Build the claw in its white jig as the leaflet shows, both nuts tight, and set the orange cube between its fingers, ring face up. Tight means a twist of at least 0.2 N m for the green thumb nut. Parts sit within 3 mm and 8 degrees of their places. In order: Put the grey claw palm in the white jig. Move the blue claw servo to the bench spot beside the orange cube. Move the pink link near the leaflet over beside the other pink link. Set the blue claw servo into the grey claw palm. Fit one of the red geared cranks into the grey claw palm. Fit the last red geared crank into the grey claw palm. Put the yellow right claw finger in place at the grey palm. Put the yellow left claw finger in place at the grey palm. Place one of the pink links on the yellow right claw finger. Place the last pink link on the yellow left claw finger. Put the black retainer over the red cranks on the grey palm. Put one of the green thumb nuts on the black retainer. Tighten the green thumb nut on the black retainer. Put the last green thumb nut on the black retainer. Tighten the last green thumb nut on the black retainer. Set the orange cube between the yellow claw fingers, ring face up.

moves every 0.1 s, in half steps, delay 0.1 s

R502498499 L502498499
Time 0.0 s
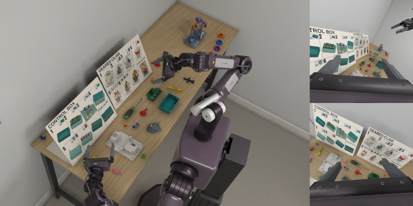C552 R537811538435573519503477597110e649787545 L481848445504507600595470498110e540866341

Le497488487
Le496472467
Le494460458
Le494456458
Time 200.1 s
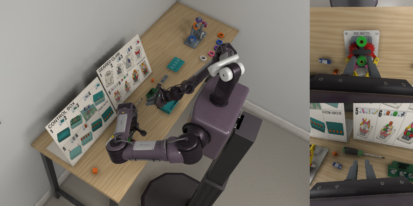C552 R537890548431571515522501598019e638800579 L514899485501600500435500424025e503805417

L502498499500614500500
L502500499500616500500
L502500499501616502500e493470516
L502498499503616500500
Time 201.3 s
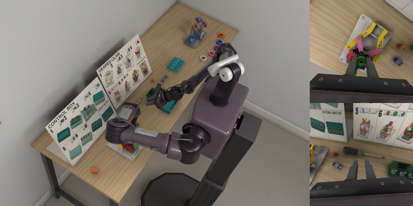C552 R537890548431571515522501598019e638800579 L513899485500600500520500598025e500784428

L503500497502616499500e500498500
L503500497502616499500e500500500
L503500497502616499500e500506497
L503500497500616500500e501504502
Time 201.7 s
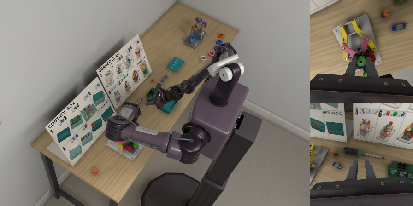C552 R537890548431571515522501598019e638800579 L513899485500600500593500536025e500783429

L503500497502616499500e501496504
L503498497502616499500e500502500
L502498496500616500500e499510493
L500500497500616500500e500508497
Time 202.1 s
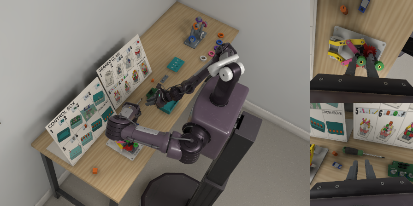C552 R537890548431571515522501598019e638800579 L514899485500600500592500461025e500782429

L500500497499616498500e501496504
L500498497500616500500
L500498497500608500500
L502498499500568500500
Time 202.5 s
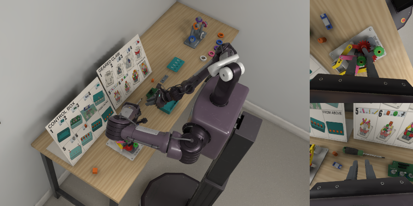C552 R537890548431571515522501598019e638800579 L514899485500600500528500404025e500781430

hold
hold
hold
L500498497500500500514
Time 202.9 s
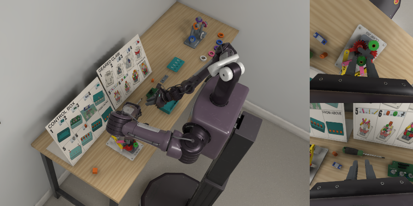C552 R537890548431571515522501598019e638800579 L514899485500600500498500400025e501778432

L500498497500492500510
L500498497500450500500
L502500499500406500500
L502500496500388500500
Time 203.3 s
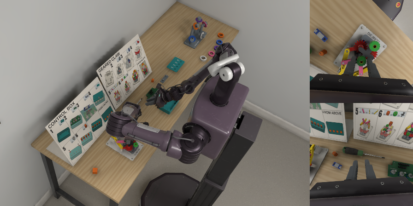C552 R537890548431571515522501598019e638800579 L514899486500600500514500401037e500780431

L502498496500386500500
L500498497500386500500
L500498497500384500500
L500498497500384500500
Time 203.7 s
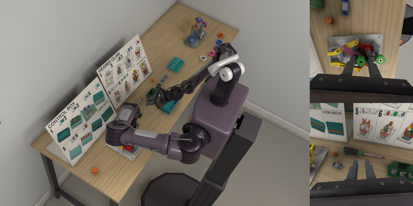C552 R537890548431571515522501598019e638800579 L514899485500600500585500447035e500788425

L500498497500384500500
L502500499500384500500
L502500496500384500500
L502500496500384500500
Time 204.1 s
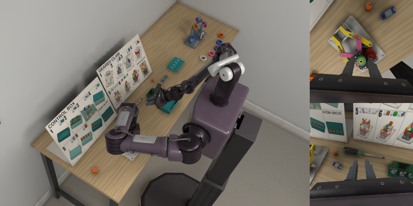C552 R537890548431571515522501598019e638800579 L514899485501600500591499542035e501798419

L502498499500384500500e506524492
L502498499500386500500
L500498497498386501500
L502500499500384500500
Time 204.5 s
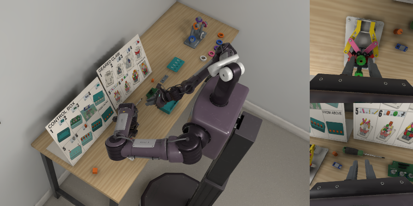C552 R537890548431571515522501598019e638800579 L514899485500600500525499597035e503804417

L502500499500384500500e504510499
L502500496499384498500e501502504
L502498499500384500500e498496504
L503500497500384500500
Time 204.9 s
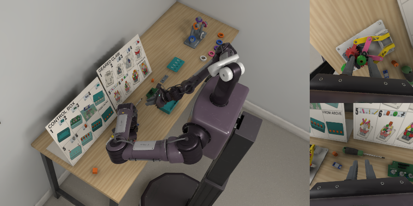C552 R537890548431571515522501598019e638800579 L514899485500600500450500586035e503805416

L502498499500384500500e500500503
L500500497500384500500e498494504
L499498498500384500500e500498503
L502498496499384498500e500498503
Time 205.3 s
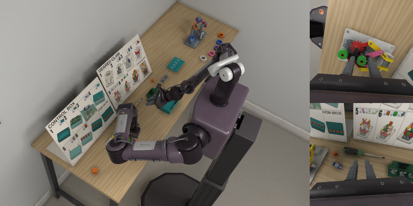C552 R537890548431571515522501598019e638800579 L514899485500600500401500516035e503805416

L503498497500384500500e501502502
L502498499500384500500
L500500497500392500500
L500500497500434500500
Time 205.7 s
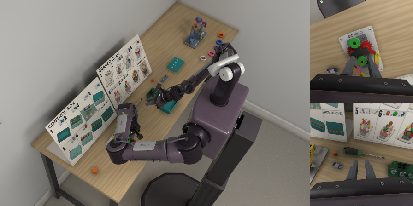C552 R537890548431571515522501598019e638800579 L514899486500600500425500433035e504807416

hold
L500498497500496500500
hold
hold
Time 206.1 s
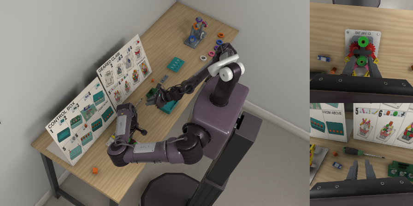C552 R537890548431571515522501598019e638800579 L514899485500600500449500414035e505809415

L502498496500502500486
L502498496500510500500
L500500497501550502500e492482506
L500500497501592502500
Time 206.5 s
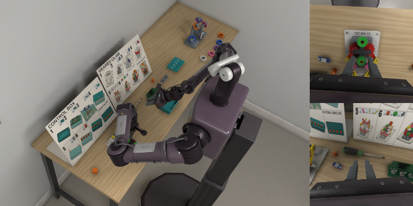C552 R537890548431571515522501598019e638800579 L514899485500600500442500419034e505809415

L502498499502610499500
L502498499500616500500
L502498499500618500500e490470516
L502498499500616500500
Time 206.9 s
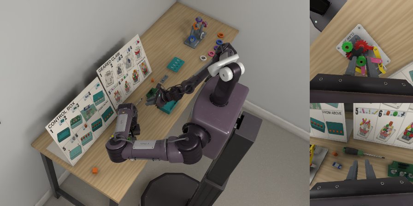C552 R537890548431571515522501598019e638800579 L514899485500600500400500501025e502802418

L503498497500616500500
L503498497500616500500e493470516
L503498497502616499500
L503498497502616499500e494466518
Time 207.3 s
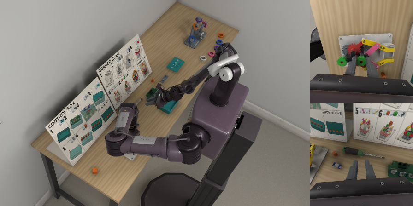C552 R537890548431571515522501598019e638800579 L513899485500600500429500570025e501797420

L503498497500616500500
L503500497500616500500
L503500497500616500500e498462523
L503500497501616502500
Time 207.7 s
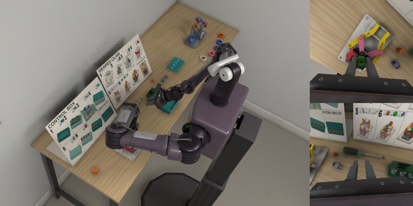C552 R537890548431571515522501598019e638800579 L513899485500600500509500600025e500790424

L503500497501616502500
L503500497500616500500e502482514
L503500497500616500500e501498504
L502500496500616500500e500500500
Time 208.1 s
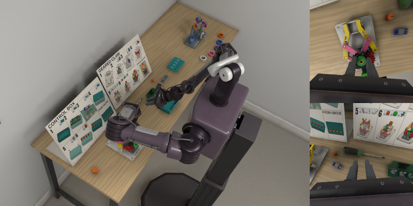C552 R537890548431571515522501598019e638800579 L514899485500600500583500556025e500783429

L502500496500616500500e501500504
L502500496500616500500e501506502
L502500496500616500500e500508497
L500500497502616499500e500504500
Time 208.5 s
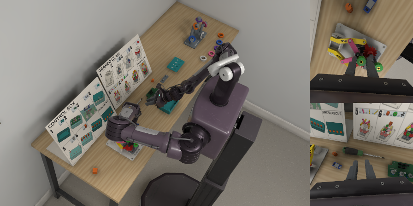C552 R537890548431571515522501598019e638800579 L514899485500600500592501460025e500783429

L500500497500616500500e500500500
L500500497500616500500
L500500497500616500500
L500500497500608500500
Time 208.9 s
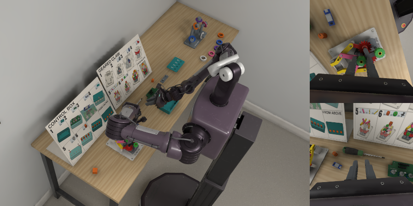C552 R537890548431571515522501598019e638800579 L514899485500600500538500407025e500782430

L500498497500566500500
L500498497501522502500
hold
L500500497500500500500
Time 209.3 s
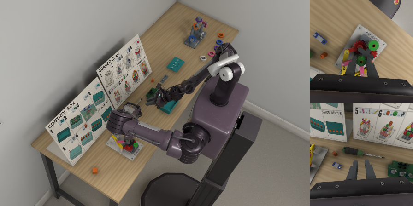C552 R537890548431571515522501598019e638800579 L514899485500600500498500400025e501777433

hold
hold
L502498499500500500514
L502498499500492500510
L502498499501450502500
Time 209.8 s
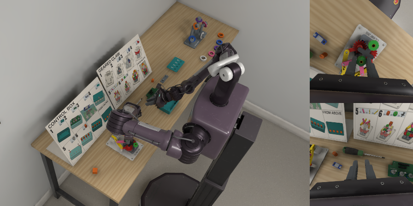C552 R537890548431571515522501598019e638800579 L514899485500600500499500400025e501777433

L500498497500406500500
L500498497502388499500
L500500497500386500500
L502500496500384500500
